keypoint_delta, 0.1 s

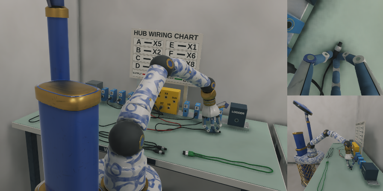R 389 531 1128, 25 97 2, -29 10 -95, 8, tips 0 -15 146, 8 9 144, -6 7 142. Base. Camera 545, 2 31 95, 100 -6 0

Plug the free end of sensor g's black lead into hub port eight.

R500494500497500491502499505t500516492i486488489m510491492 B500500500
